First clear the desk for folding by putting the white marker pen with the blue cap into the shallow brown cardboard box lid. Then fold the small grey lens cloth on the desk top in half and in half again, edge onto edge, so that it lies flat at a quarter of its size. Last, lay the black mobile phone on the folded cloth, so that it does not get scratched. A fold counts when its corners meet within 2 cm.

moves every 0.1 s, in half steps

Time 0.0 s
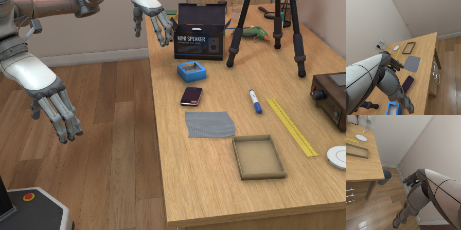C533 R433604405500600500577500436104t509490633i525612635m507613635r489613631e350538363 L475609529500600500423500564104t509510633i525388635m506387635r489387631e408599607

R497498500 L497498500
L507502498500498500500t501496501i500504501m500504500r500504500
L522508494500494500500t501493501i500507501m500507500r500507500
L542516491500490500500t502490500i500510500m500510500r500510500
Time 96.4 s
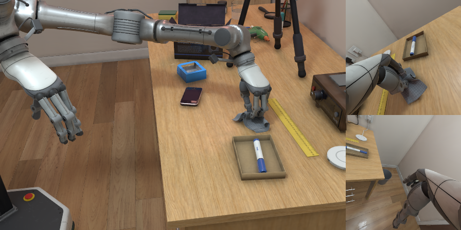C533 R434604405500600500577500436104t509490633i525612635m507613635r489613631e350537364 L551657488501600499450501586000t518454632i525438634m506438634r489453560e456602537

L494446501502492501500t500494498
L497448500502492501500t500493498m500503499
L491456498502490501500t500493498
L486462499503486502500t500493498
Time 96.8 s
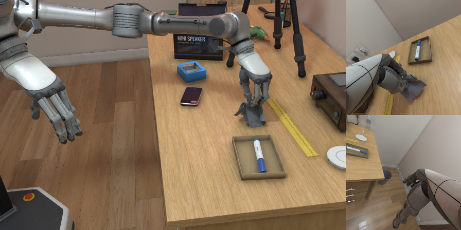C533 R433604405500600500577500436104t509490633i525612635m507613635r489613631e349537363 L550647488500600500444500583000t518454632i526438635m506439634r489453560e456599541

L476472499505480504500t500492497i499505498m500504498
L468480496505474504500t500492497i499506498
L464488495505472504500t500492497
L466490495505474504500t500492497
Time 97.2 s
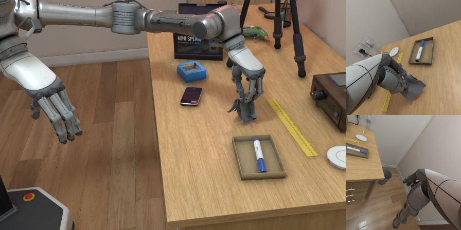C533 R433604405500600500577500436104t509490633i525612635m507613635r489613631e349537363 L544643487497600504429495570000t518454632i526438635m507439634r489453560e454599549

L474494495502480504500t500492497m500504499
L481494498502486504500t500492497
Lt500492497
L493496500t500492497
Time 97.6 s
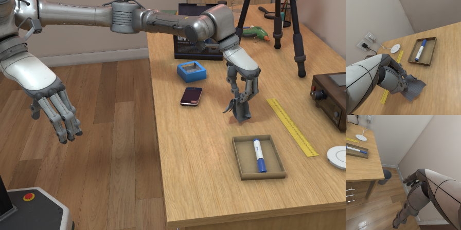C533 R433604405500600500577500436104t509490633i525612635m507613635r489613631e349537363 L541643487494600505423493564000t518454632i526438635m507439634r489453560e453599552

Lt500492497
Lt500492497
Lt500492497
Lt500492497
L498498499t500492497
Lt500492497
Lt500492497
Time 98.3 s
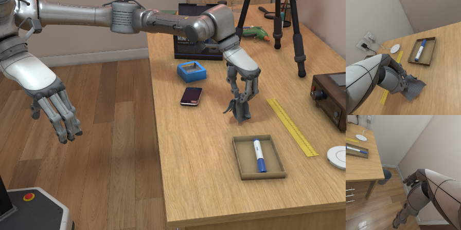C533 R433604405500600500577500436104t509490633i525612635m507613635r489613631e349537364 L541643487494600505424493564000t518454632i526438635m507439634r489453560e453599552

Lt500492497
Lt500492497
Lt500492497
L490496500500498500500t500492497
L474496498502492501500t500492497
L455498497502486504500t500492497e494498521
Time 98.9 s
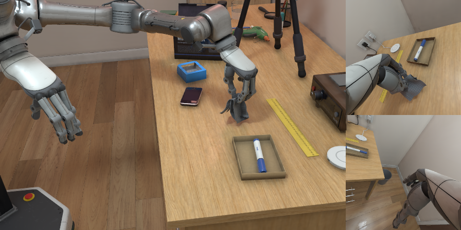C533 R433604405500600500577500436104t509490633i525612635m507613635r489613631e349537363 L538643486493600505421492561000t518454632i526438635m507439634r489453560e453599554

L435498494503480510500t500492497
L422496494503478512500t500492497
L416496492503476512500t500492497
L413498493503474512500t500492497
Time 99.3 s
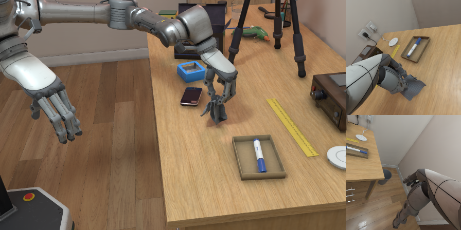C533 R433604405500600500577500436104t509490633i525612635m507613635r489613631e349537363 L521643485485599505413484546000t518454632i526438635m507439634r489453560e450598562

L412498491503474512500t500492497
L412496491505474514500t500492497
L412496491505474514500t500492497
L413496493505474514500t500492497
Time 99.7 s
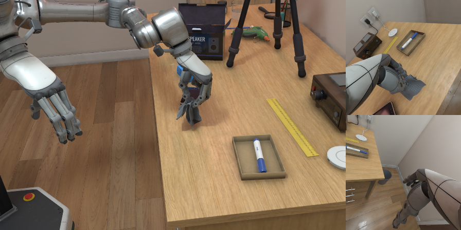C533 R433604405500600500577500436104t509490633i525612635m507613635r489613631e349537364 L502642483476597504407476528000t518454632i526438635m507439634r489453560e447598566

L413498493505474514500t500492497
L412498491505474514500t500492497
L412498491505474514500t500492497
L412498494505474514500t500492497
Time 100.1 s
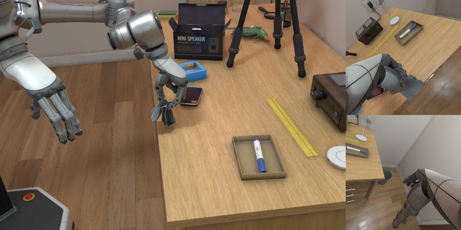C533 R433604405500600500577500436104t509490633i525612635m507613635r489613631e350537364 L483642481468595501406468509000t518454632i526438635m507439634r489453560e446599568

L410498493504474515500t500492497
L420506493504476515500t500492497
L438520493502480517500t500492497e503510490
L458536496503488520500t500492497e504498495
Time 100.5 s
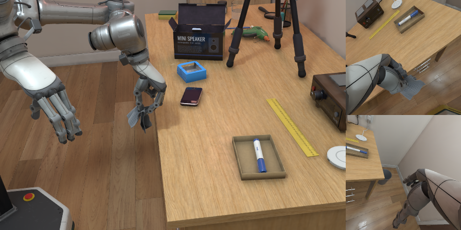C533 R433604405500600500577500436104t509490633i525612635m507613635r489613631e350537364 L468646480458591496410458493000t518454632i526438635m507439634r489453560e446601567

L481546498500494520500t500492497e502498497
L500550500498498519500t500492497e500512493
L516546502498500516500t500492497
L530532503500500510500t500492497
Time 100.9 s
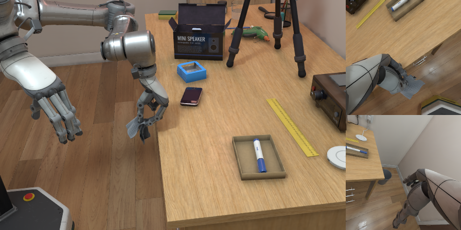C533 R433604405500600500577500436104t509490633i525612635m507613635r489613631e350537364 L469656480446584495416446492000t518454632i526438635m507439634r489453560e446602567

L542516504499500504500t500492497
L548504506t500492497
L549500504t500492497
L549500504t500492497
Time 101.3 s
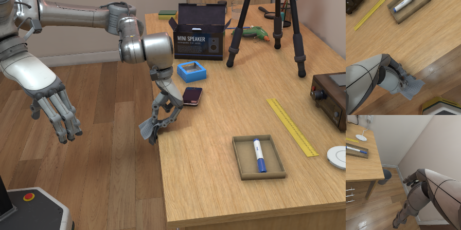C533 R433604405500600500577500436104t509490633i525612635m507613635r489613631e349537364 L480657481445583495417445492000t518454632i526438635m507439634r489453560e447603564

L548500503t500492497
L546500505501500496500t500492497
L545500506t500492497
L545500506t500492497
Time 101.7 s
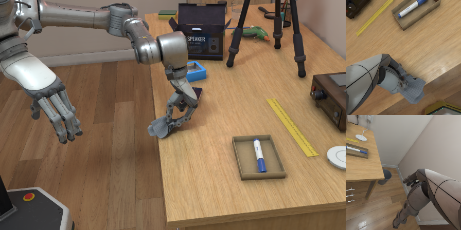C533 R433604405500600500577500436104t509490633i525612635m507613635r489613631e349537364 L491658482446584495416446492000t518454632i526438635m507439634r489453560e449603560

L545500503501500496500t500492497
L545498503t500492497
L545500503501500496500t500492497
L542500504t500492497
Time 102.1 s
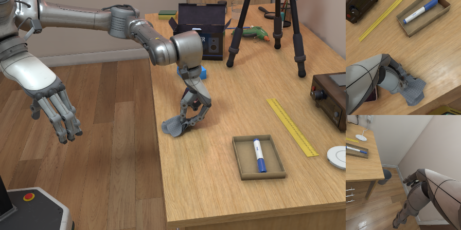C533 R433604405500600500577500436104t509490633i525612635m507613635r489613631e349537364 L501659483447585496415447492000t518454632i526438635m507439634r489453560e451603556

L535500504t500492497
L523498502500500497500t500492497
Lt500492497
Lt500492497
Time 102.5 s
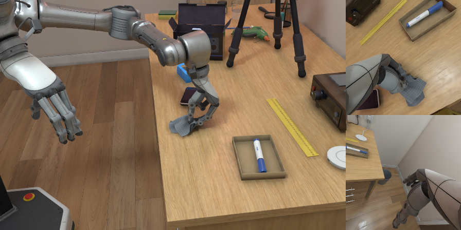C533 R433604405500600500577500436104t509490633i525612635m507613635r489613631e349537364 L506659484448585496415448492000t518454632i526438635m507439634r489453560e452603553

Lt500492497
Lt500492497
L500496500t500493498r500501501
L502494501t499500500i499501500m500499500r500502504
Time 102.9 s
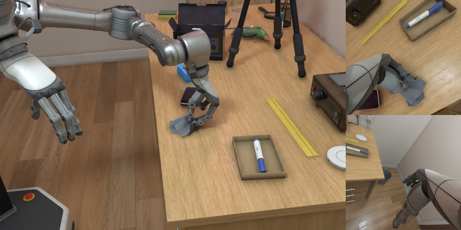C533 R433604405500600500577500436104t509490633i525612635m507613635r489613631e349537364 L506659484448586496415448492000t518455633i526438635m507439634r489454561e452603553

L502492501500500497500t499507501i500498500m500496500r500501505
L500490500t498513501i500493500m500492501r500503508
L497492500501500496500t497517501i500488500m500489501r500502507
Lm500491501
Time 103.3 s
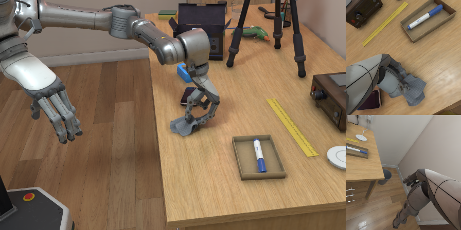C533 R433604405500600500577500436104t509490633i525612635m507613635r489613631e349537364 L506658484450587496414450492023t515469634i525430635m507430635r489457569e452603554

Lr500500503
Lt500502500
Lm500499500
hold
hold
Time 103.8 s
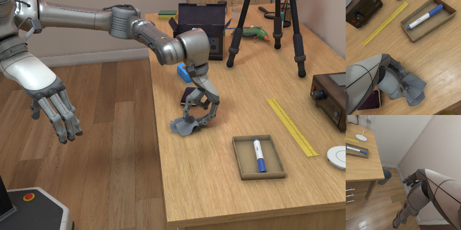C533 R433604405500600500577500436104t509490633i525612635m507613635r489613631e349537364 L506658484450587496414450492030t515473634i525426635m507426635r489457571e452603554

L500482500499500494500
L501466498501500488500
L501454496502500481500
L499450492502500477500
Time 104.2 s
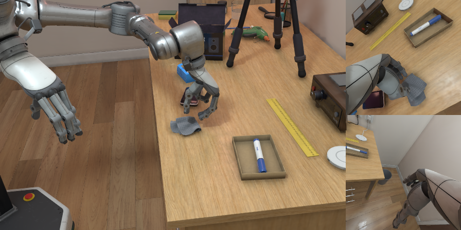C533 R433604405500600500577500436104t509490633i525612635m507613635r489613631e349537364 L507651483460592497409460491030t515473634i525426635m507426635r489457571e452601556

L492464487504498471500
L487482480504500468500
L484496475502500467500
L480500473502500467500
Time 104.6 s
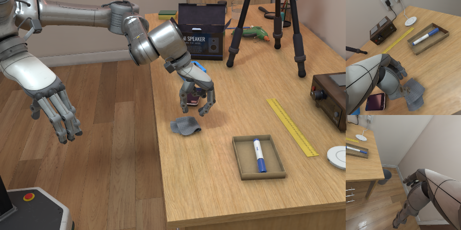C533 R433604405500600500577500436104t509490633i525612635m507613635r489613631e349537364 L506648479483599499402483490030t515473634i525426635m507426635r489457571e451601558

L477504470502500467500
L477504470502500467500
L480504473503500470500
L482504477502500474500e500518483
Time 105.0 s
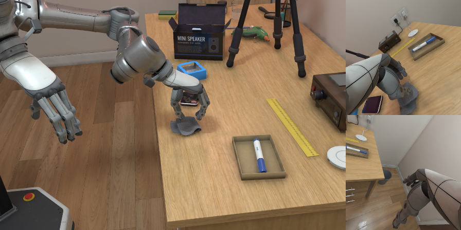C533 R433604405500600500577500436104t509490633i525612635m507613635r489613631e349537364 L503649473506600501401507490030t515473634i525426635m507426635r489457571e450606557

L486502482502500481500
L490500490501500488500
hold
hold
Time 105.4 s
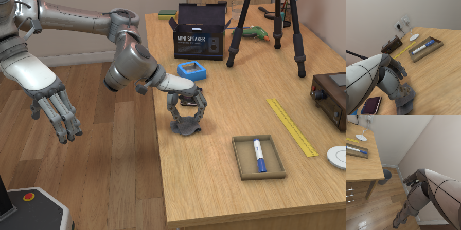C533 R433604405500600500577500436104t509490633i525612635m507613635r489613631e350537364 L502649471514599502401514490030t515473634i525426635m507426635r489457571e450607555

hold
hold
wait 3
L498502516500500503500t500498501i500502501m500503500
L495504534500500507500t500499500i500499500m500501500
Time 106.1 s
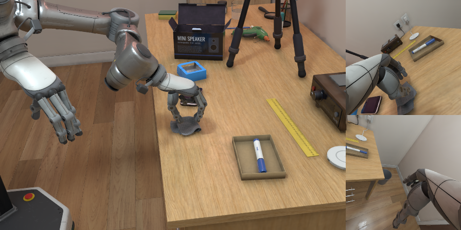C533 R433604405500600500577500436104t509490633i525612635m507613635r489613631e350537364 L502650472513599502401513490030t515473634i525426635m507427635r489457571e449607556

L493506552499500512500t500494499i500502500m500504499r500500499
L492506561498500513500t500498500i500502500m500501500r500499500
L492512554499500512500t500496499m500502499r500500499
L494516538498502509500t500502500i500501500m500500501r500500501
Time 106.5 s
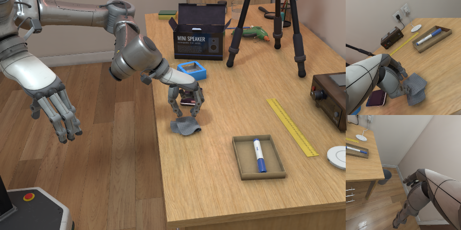C533 R433604405500600500577500436104t509490633i525612635m507613635r489613631e350537364 L501653485503600500401503490023t516468634i525429636m507430635r489456571e446603567

L496518519499504504500t500499500i500501500m500501500
L497518508502506501500t500501501m500500501
L498516503503514500500
L495514504500522500500
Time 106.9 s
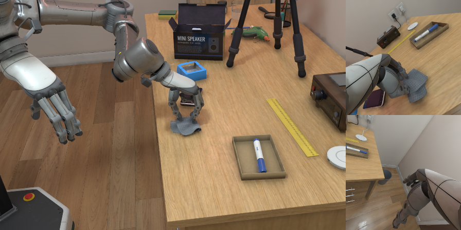C533 R433604405500600500577500436104t509490633i525612635m507613635r489613631e350537364 L501657487502600501400502498024t515469634i525429636m507430636r489456572e444603570

L494514505500526500500
L495512504498526499500
L498508503498520499500e495488514
L496504502500512500500
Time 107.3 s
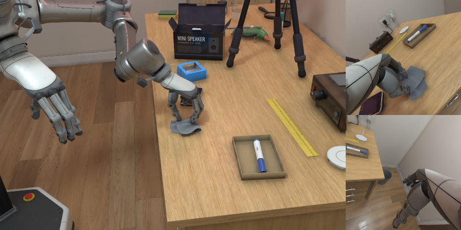C533 R433604405500600500577500436104t509490633i525612635m507613635r489613631e350537364 L500660488502600500401502515024t515469634i525429636m507430636r489456572e442600575

L497500500500506500500
L497498500
hold
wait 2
L497500500
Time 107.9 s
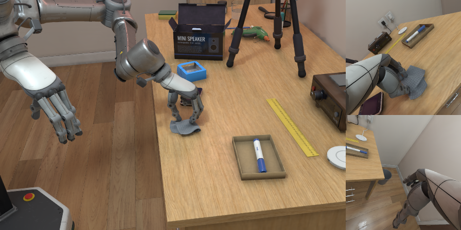C533 R433604405500600500577500436104t509490633i525612635m507613635r489613631e349537364 L500660488502600500401502516024t515469634i525429636m507430636r489456572e442599575

L497502500
hold
L498500499
L498500499m500500499
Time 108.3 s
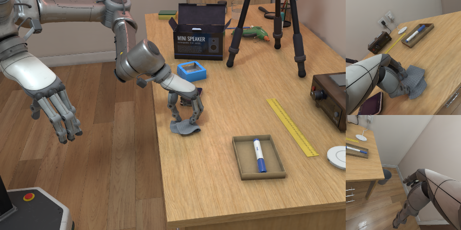C533 R433604405500600500577500436104t509490633i525612635m507613635r489613631e350537364 L500660488502600500401502516023t515469634i525429636m507430636r489456572e442600575

L497500500
L497500500
Lm500499500
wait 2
L497482500m500499501
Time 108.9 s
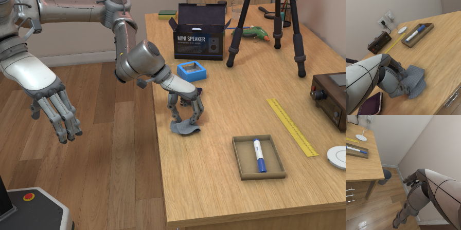C533 R433604405500600500577500436104t509490633i525612635m507613635r489613631e350537364 L500661488502600500401502516024t515469634i525429636m507429635r489456572e442600575

L498464499t500501500
L500454493498498499500
L503456480500492497500m500501500
L509468457500484490500
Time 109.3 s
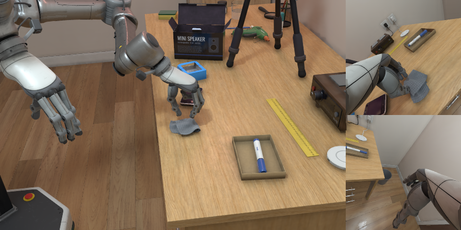C533 R433604405500600500577500436104t509490633i525612635m507613635r489613631e349537364 L501653486503600500401503514025t515470634i525429636m507428636r489456572e443597574

L514482438499478484500t500499500
L514488431499474484500
L513488435499476484500
L510490450500482487500
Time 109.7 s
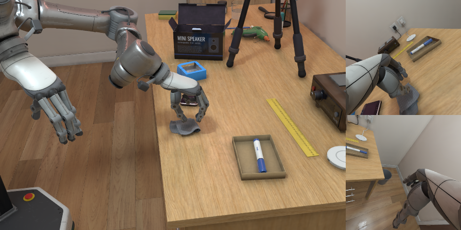C533 R434604405500600500577500436104t509490633i525612635m507613635r489613631e350537364 L505650472514599500401514496024t515469634i525429636m507429635r489456572e449608558

L505494466502488491500e513516450
L500496483501494496500
hold
hold
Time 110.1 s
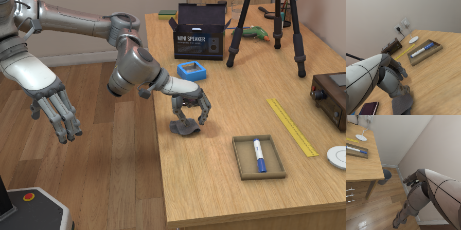C533 R433604405500600500577500436104t509490633i525612635m507613635r489613631e350537364 L506649468517599502402517491024t515469634i525429636m507429635r489456572e450610552

hold
R505504506498496496500
R513510512498490493500
R524516521496482489500
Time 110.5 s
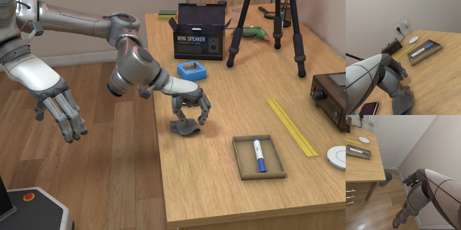C533 R436605407503600499580497440104t509490633i525612635m507613635r489613631e351538364 L506649468517599502402517491024t515469634i525429636m507429635r489456572e450610552

R532522527492476484500
R539528531492474481500
R540530533493472480500
R542532534492470477500
